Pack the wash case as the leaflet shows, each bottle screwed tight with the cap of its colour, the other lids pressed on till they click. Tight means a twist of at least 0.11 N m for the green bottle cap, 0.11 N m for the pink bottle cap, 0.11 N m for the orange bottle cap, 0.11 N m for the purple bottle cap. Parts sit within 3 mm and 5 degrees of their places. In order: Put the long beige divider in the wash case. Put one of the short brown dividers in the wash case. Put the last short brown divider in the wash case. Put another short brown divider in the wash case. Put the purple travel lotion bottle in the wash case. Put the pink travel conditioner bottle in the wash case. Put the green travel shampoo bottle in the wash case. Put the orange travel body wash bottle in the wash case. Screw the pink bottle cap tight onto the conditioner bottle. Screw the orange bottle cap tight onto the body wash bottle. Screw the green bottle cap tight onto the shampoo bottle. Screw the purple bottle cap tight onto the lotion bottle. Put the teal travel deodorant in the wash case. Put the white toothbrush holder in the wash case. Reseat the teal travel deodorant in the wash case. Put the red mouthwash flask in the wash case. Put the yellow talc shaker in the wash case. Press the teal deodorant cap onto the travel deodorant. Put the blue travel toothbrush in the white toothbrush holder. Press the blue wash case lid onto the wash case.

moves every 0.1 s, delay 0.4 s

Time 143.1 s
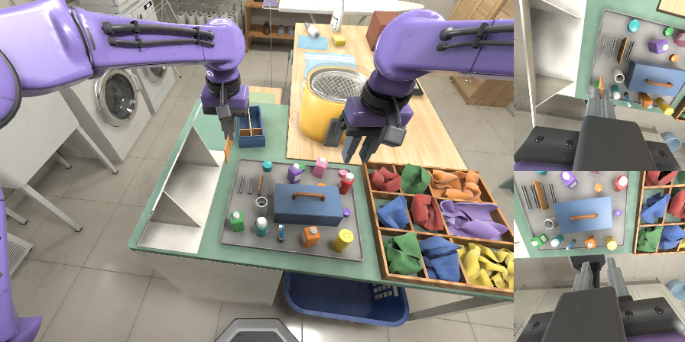C552 R552591328501600500600499500026e598515260 L483602354500600502600501490002e439525288 E500552

R462521534501504501500 L456488468499496500500e462490466
R461522535501504501500 L456489469
R461522536501503501500 L459489470499497500500
R461524536501503501500 L463491472499497500500
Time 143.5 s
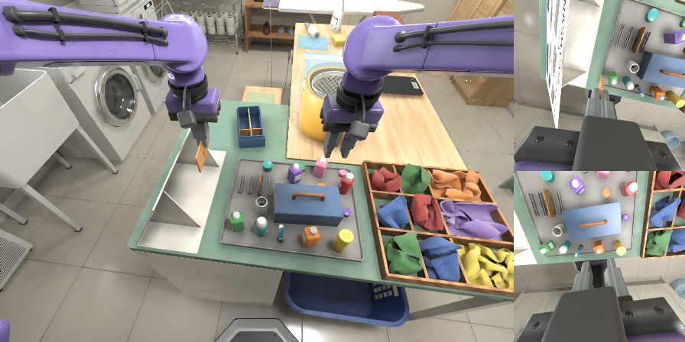C552 R543595335501600499600499496026e590515268 L469597343500600501600500494002e427517278 E500552

R461523535501504501500e464527533 L470493477
R462523534501504501500 L477494483499498501500
R464525533501504501500 L486497490
R467530532
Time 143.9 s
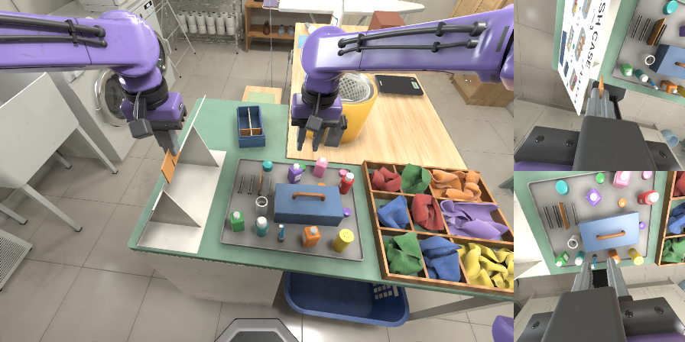C552 R531603348501600499600499492026e577520281 L454593333501600501600499497002e414513266 E500552

R472538528
R477544524501501500500
R480548521
R482549519
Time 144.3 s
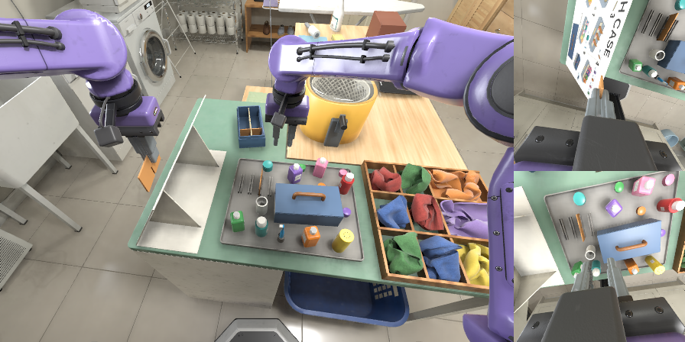C552 R518611359501600499599499487026e564530292 L447591327500600501600500500002e408513257 E500552

R486551515
R491552511
R495551506
R499548502
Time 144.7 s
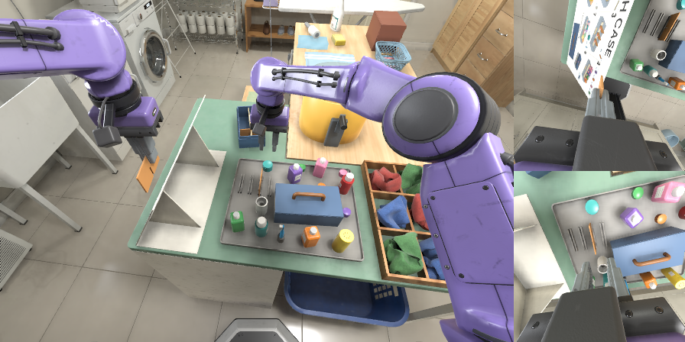C552 R509626367501600499599499486026e553544300 L447591327500600500600500500002e407512257 E500552

R500540500
R501530501
R500518501
hold
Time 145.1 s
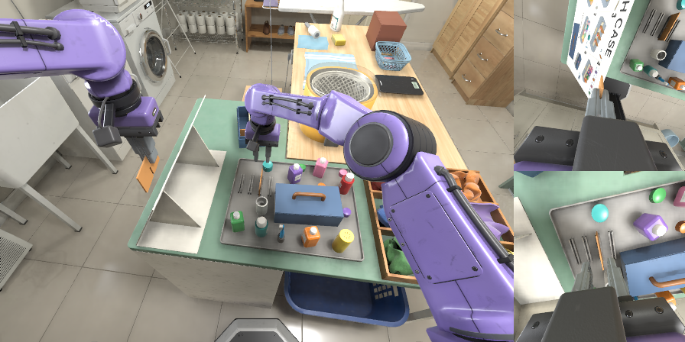C552 R506643371501600499599499486026e547558303 L447591327500600500600500500002e407512257 E500552

hold
hold
hold
R500506500
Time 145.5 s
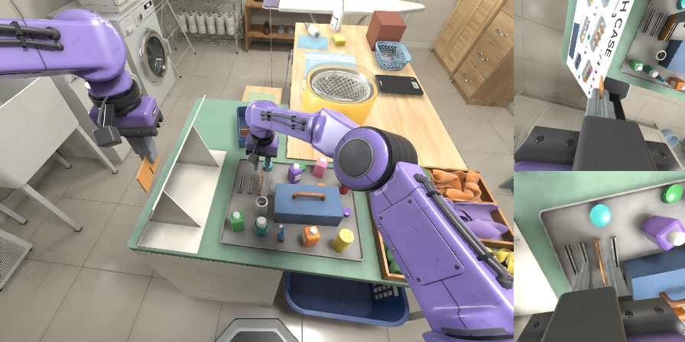C552 R506653371501600500599499486026e545566304 L447591327500600500600500500002e407512257 E500552

R500513500
R500525500
R500531500
R500531499
R500524500
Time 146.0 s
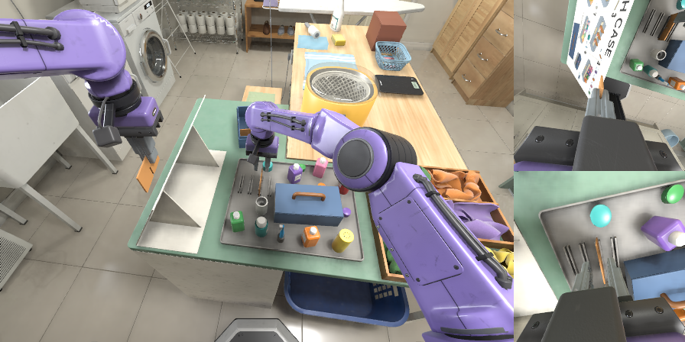C552 R506654371500600500599500486026e545566304 L447591327500600500600500500002e407513257 E500552

R500514500
hold
hold
hold
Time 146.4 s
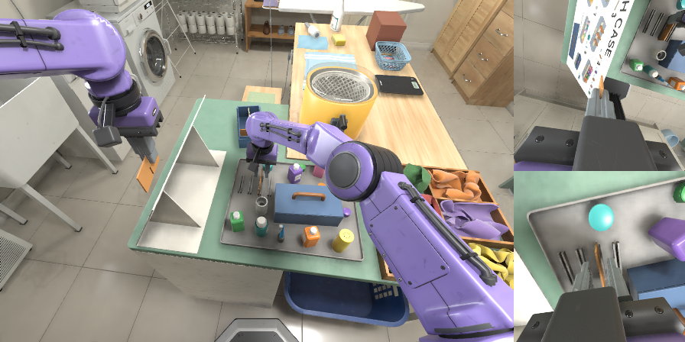C552 R506663371500600500599499486026e543574304 L447591327500600500600500500002e407512257 E500552

R501500500500500500474
hold
hold
R500500500
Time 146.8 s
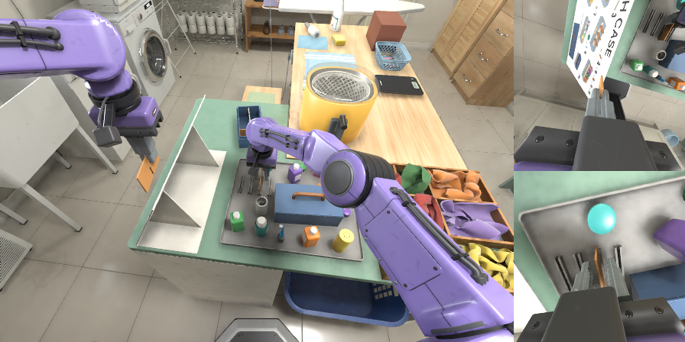C552 R506667371500600500599499486026e543577304 L447591327500600500600500500002e407512257 E500552

L500499500
hold
hold
R500492500
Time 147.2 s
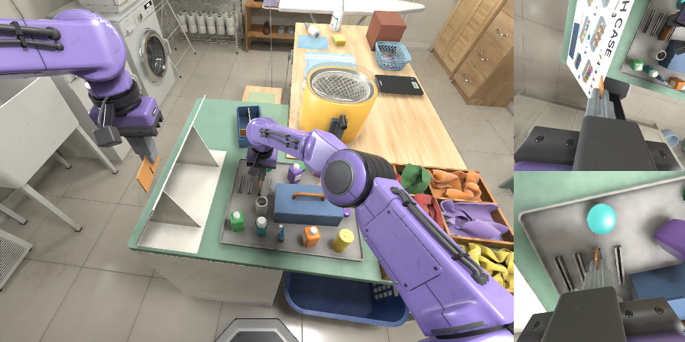C552 R506667371500600500599500486002e543577304 L447591327500600500600500500002e407512257 E500552

R501484500e507486502
R501471500e510476503
R501462499
R501452497
R502447495
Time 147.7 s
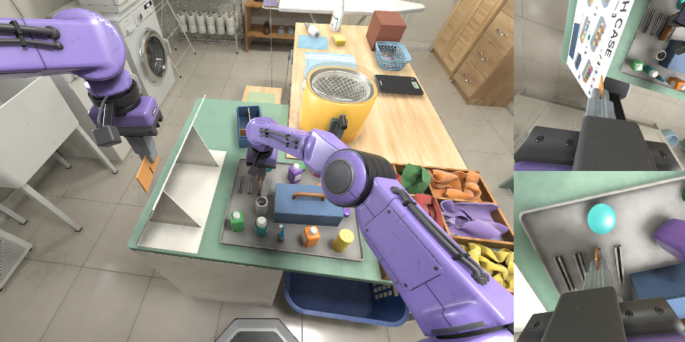C552 R506666371501600500599499486002e543577304 L447591327500600500600500500002e407512257 E500552

R502444492
R503445489
R506447486
R511450484499499500500
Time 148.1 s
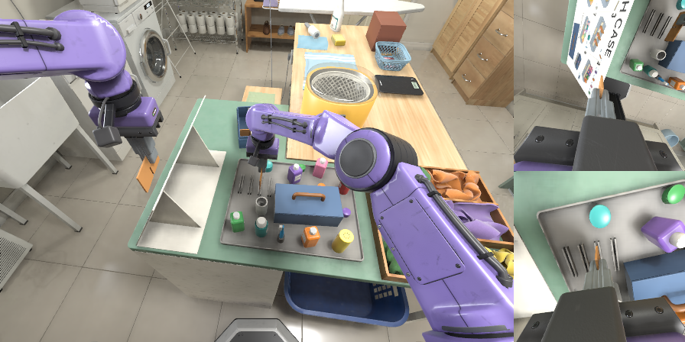C552 R507653371500600500599500486002e546567304 L447591327500600500600500500002e407513257 E500552

R520457479
R527463475499498500500e533459483
R533468471499497500500
R535470469499497500500
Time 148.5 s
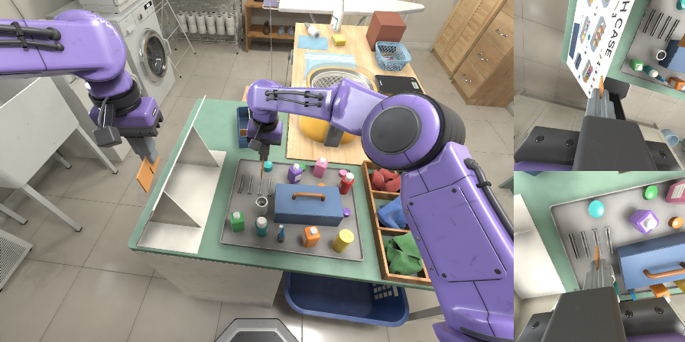C552 R508634367500600501599500486002e551551302 L447591327500600500600500500002e407513257 E500552

R536470468499497500500
R535470467499497500500
R535469467499497500500
R536469468499497499500
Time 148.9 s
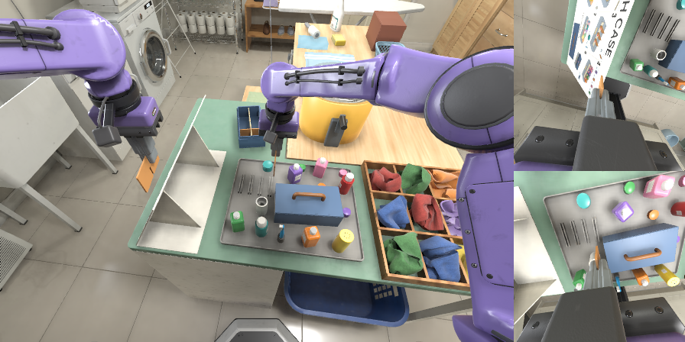C552 R517621359500600501599500489002e561536296 L447591327500600500600500500002e407512257 E500552

R536469468499497499500e536479467
R535469468
R534469467499498500500
R534470467499497500500
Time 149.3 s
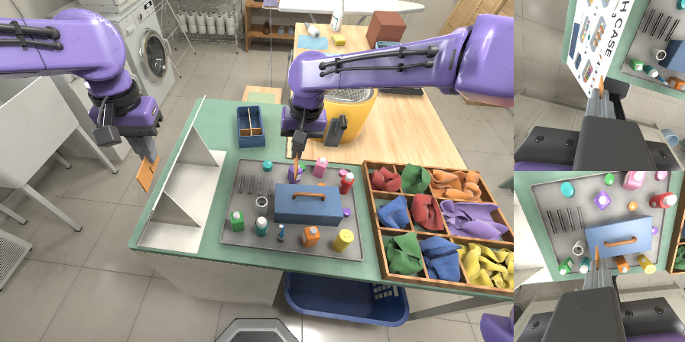C552 R529611348500600501600500493002e573524286 L447591327500600500600500500002e407513257 E500552

R532471469
R530474472498497499500
R525479478
R520484484
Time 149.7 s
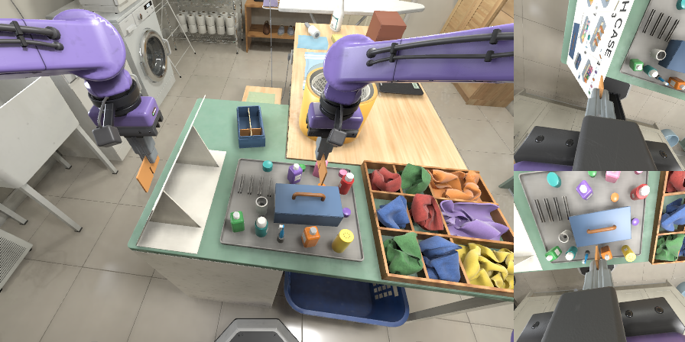C552 R541600337500600501600500495002e585517274 L447591327500600500600500500002e407513257 E500552

R512491491499499500500
hold
hold
hold
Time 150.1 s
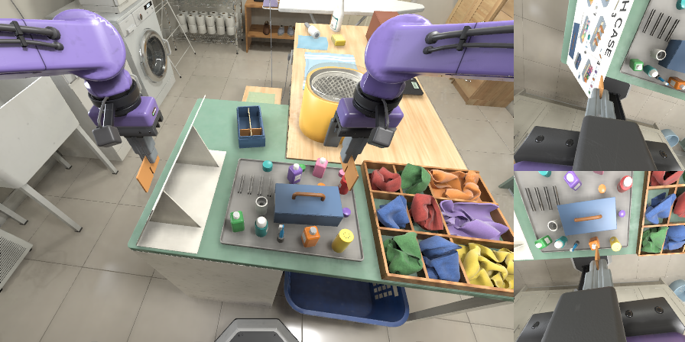C552 R550591328500600500600500499002e595514262 L447591327500600500600500500002e407513257 E500552

hold
B500500502
B500500506
B500500513
B500500521
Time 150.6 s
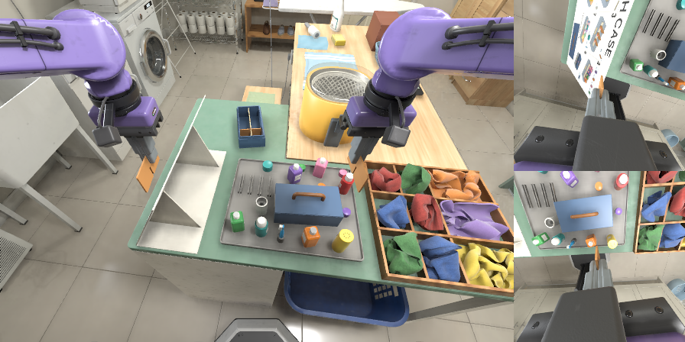C552 R552590326500600500600500499002e597514258 L447591327500600500600500500002e407513257 E500552

B500500528
L498500499 B500500534
R499499500 B500500540
R499499500 L499500499 B500500547
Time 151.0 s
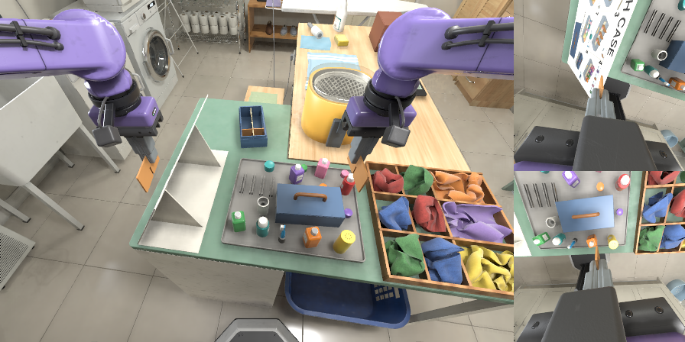C552 R552590326500600500600500499002e597514258 L447591327500600500600500500002e407513257 E500552

B500500553
R499500500 B500500558
B500500563
R499500500 B500500568
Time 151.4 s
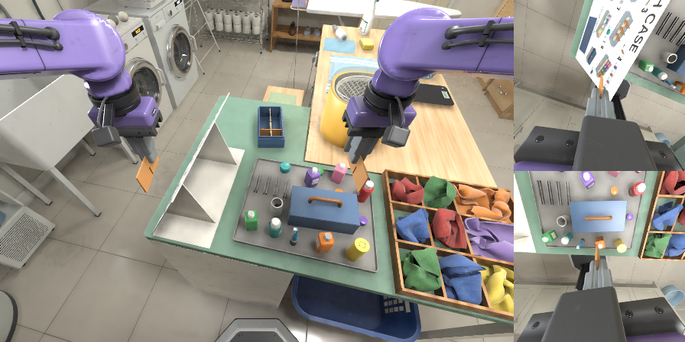C552 R552590326500600500600500499002e597514258 L446591327500600500600500500002e407513257 E500552

B500500572
L499500499 B500500575
B500500579
B500500582
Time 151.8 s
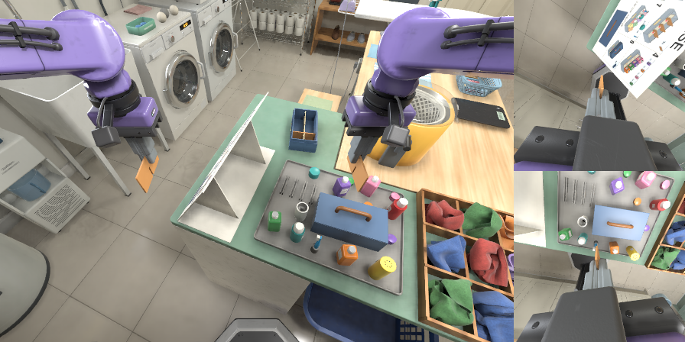C552 R552590326500600500600500499002e597514258 L446591327500600500600500500002e407513257 E500552

B500500584
B500500585
B500500586
B500500587
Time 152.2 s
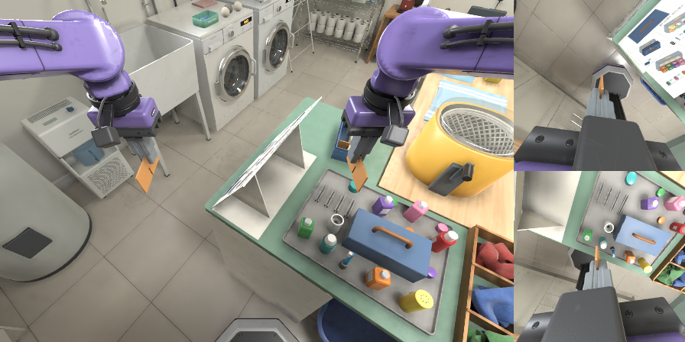C552 R552590326500600500600500499002e597514259 L446591327500600500600500500002e407513257 E500552

B500500587
B500500586
B500500585
B500500583
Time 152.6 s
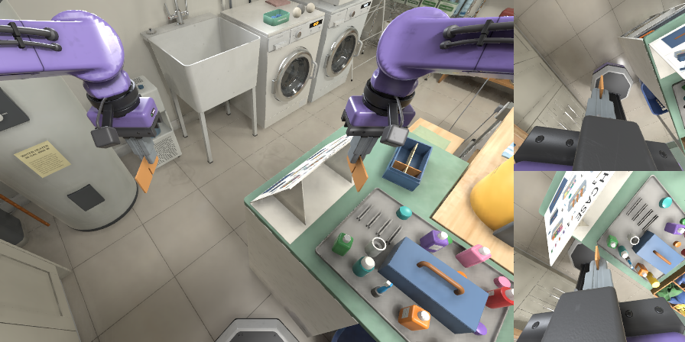C552 R552590326500600499600500499002e597514258 L446591327500600500600500500002e407513256 E500552

B500500581
B500500577
B500500574
B500500570
